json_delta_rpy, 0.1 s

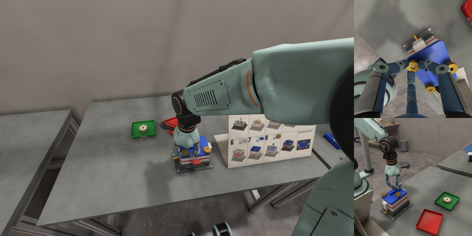R 346 75 125, 0 0 -100, 36 -93 0, 20, tips 0 -18 146, 13 13 146, -17 4 146. Base. Camera 56 188 619, 69 -19 -70, -27 -96 0

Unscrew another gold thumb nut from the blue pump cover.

{"arm": {"position": {"x": 0.6, "y": 0.0, "z": 0.2}, "rotation": {"roll": -0.3, "pitch": 0.1, "yaw": 12.3}, "grip": 0.04}}
